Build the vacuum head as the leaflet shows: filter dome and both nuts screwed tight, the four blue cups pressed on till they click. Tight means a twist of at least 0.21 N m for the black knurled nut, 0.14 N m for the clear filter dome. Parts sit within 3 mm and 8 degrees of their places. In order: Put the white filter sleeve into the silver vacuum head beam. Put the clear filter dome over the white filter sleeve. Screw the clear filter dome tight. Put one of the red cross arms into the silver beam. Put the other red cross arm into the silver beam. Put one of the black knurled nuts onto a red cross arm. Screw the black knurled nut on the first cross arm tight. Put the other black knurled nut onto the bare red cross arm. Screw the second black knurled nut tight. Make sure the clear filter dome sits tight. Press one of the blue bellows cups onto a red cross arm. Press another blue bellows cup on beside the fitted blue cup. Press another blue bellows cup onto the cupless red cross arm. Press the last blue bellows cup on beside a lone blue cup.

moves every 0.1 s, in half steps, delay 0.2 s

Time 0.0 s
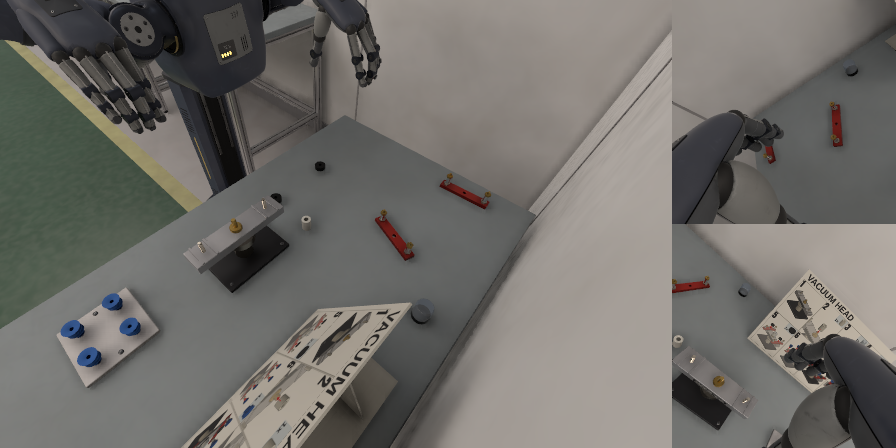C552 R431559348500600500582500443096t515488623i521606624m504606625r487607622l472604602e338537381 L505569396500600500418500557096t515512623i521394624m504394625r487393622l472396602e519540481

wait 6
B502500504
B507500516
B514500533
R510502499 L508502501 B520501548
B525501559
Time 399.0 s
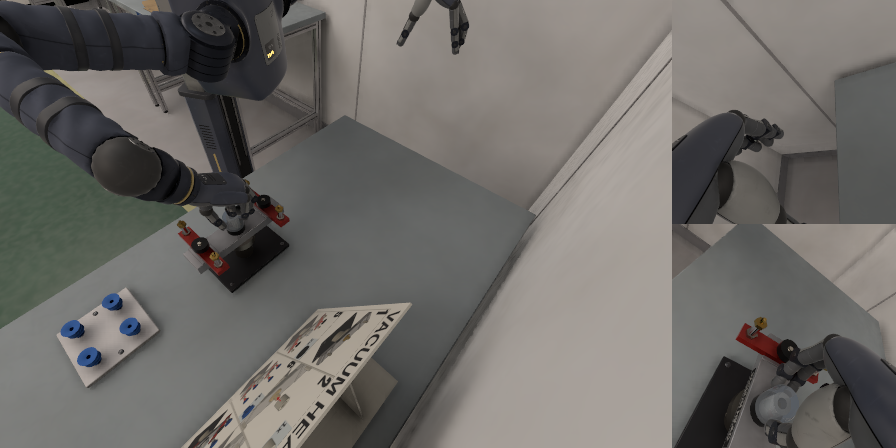C552 R455615343500600500573500568027t512525624i524567625m506567625r490543556l478542551e377547366 L553568429500600500403500523096t515512623i521394624m504394625r487393622l472396602e536540513

Rt509526492
Rt507520495i498491498m500491497
Rt502507499i499497499m500497499
Rt500499500i500501500m500501500
Rt500498500i500502500m500502500
Rt500497500i500503500m500503500
Rt501496500i500504500m500504500
Rt502491500i500511500m500510500r500498503l501498502
Rt502493500i499509500m500508500r501497504l500499503
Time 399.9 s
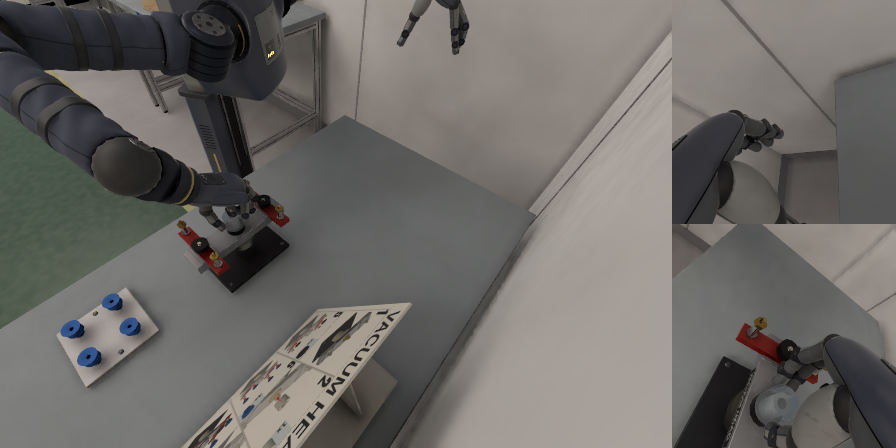C552 R455615343500600500574500568035t512521625i524570625m507571626r490543556l478542551e377547366 L553569429500600500403500523096t515512623i521394624m504394625r487393622l472396602e536540513

Rr500498507l501498505
Rt501499500l500499503
Rr500500504
Rt501500500l500500502
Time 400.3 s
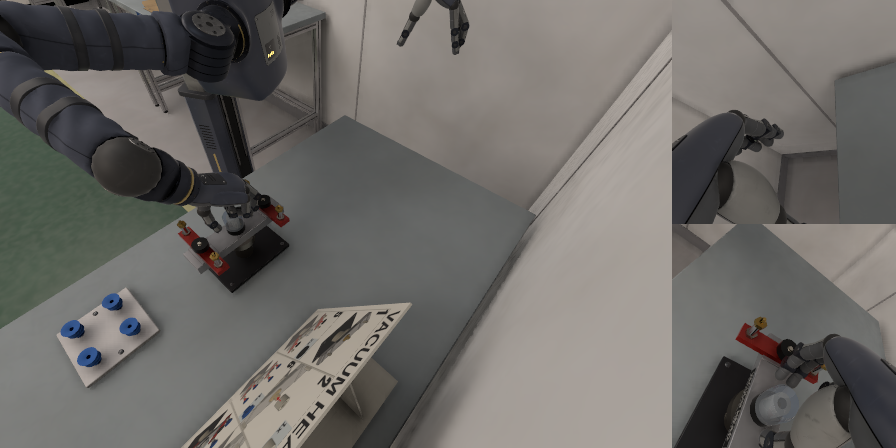C552 R455615343500600500574500567050t514514625i524579625m507579626r490540563l478540556e377547366 L553569429500600500403500523096t515512623i521394624m504394625r487393622l472396602e536540513

Rr500500502
Rr500500502
Rl500500502
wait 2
R502488500l501500501
R502476502
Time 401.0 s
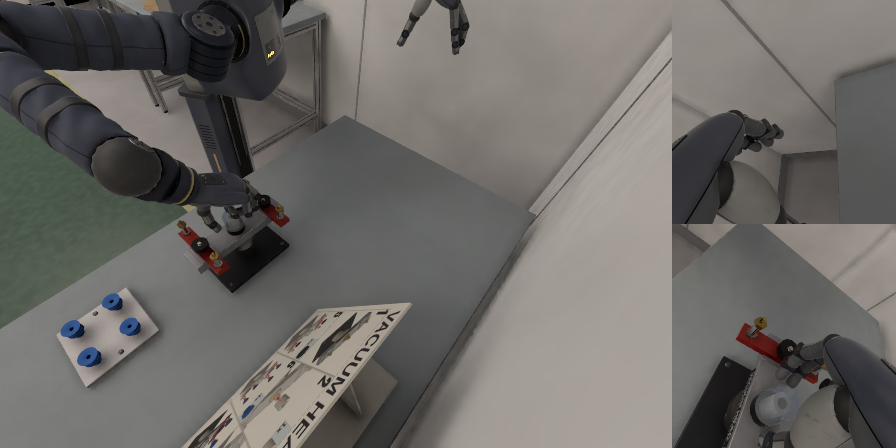C552 R455615343500600500574500567050t515514624i524579625m507579626r490540566l478540559e377547366 L553569429500600500403500523096t515512623i521394624m504394625r487393622l472396602e536540513

R500464502500502500500
R500454502
R496448498500504500500e491500509
R489450489500510500500t500501500m500499500e485514511
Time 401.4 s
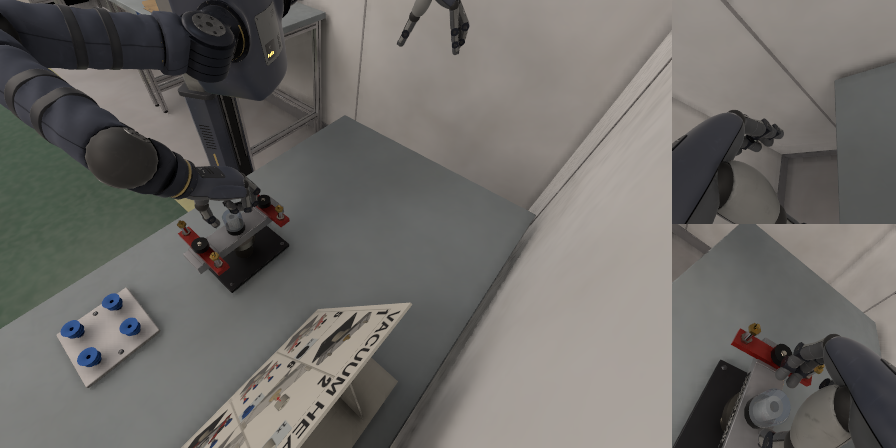C552 R455609343500600500574500567050t515514624i524579625m507579626r490540566l479540560e376546368 L553569429500600500403500523096t515512623i521394624m504394625r487393622l472396602e536540513

R476468476500520500500t500506499i500498500m500497499r500500499l500500499e479524514
R467486463500526500500t500501500i501500500m500499500r500500501l500499500e477524518
R461496459500530500500t500505500i500497500m500497500r500500499e480512521
R459500459500532500500t500498500i500499500m500501500r500500501e478518522
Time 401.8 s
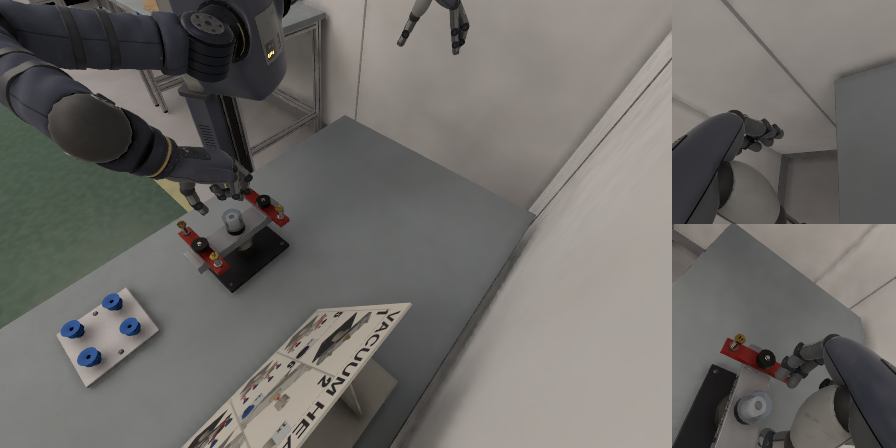C552 R451601340500600500581500558046t515517624i524578625m507577625r490540566l479540559e372550371 L553569429500600500403500523096t515512623i521394624m504394625r487393622l472396602e536540513

R459500459500532500500e479526518
R461502459500532500500m500501500e483516519
R459502457500532502500
R459500457500532502500
